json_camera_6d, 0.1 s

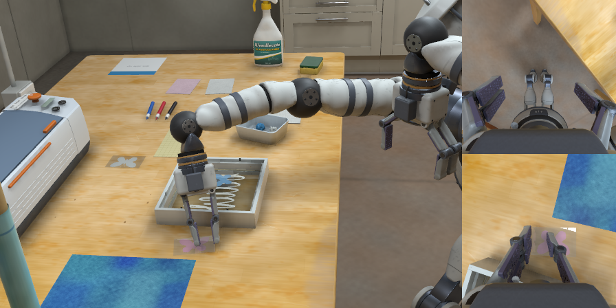R -53 171 1246, 17 98 4, -98 17 0, 28. L 332 13 1071, 7 87 49, -57 -37 74, 120. Camera 773, -8 -87 -48
{"right": {"position": [-0.053, 0.171, 1.246], "rotation": [0.009, 0.036, -0.999, -0.985, 0.175, -0.003], "gripper": 0.028}, "left": {"position": [0.332, 0.013, 1.071], "rotation": [-0.820, 0.328, -0.470, -0.569, -0.365, 0.737], "gripper": 0.120}}

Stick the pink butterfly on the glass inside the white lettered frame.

{"right": {"position": [-0.056, 0.174, 1.248], "rotation": [0.020, 0.034, -0.999, -0.988, 0.155, -0.014], "gripper": 0.026}, "left": {"position": [0.330, 0.014, 1.071], "rotation": [-0.819, 0.330, -0.469, -0.569, -0.364, 0.737], "gripper": 0.120}}
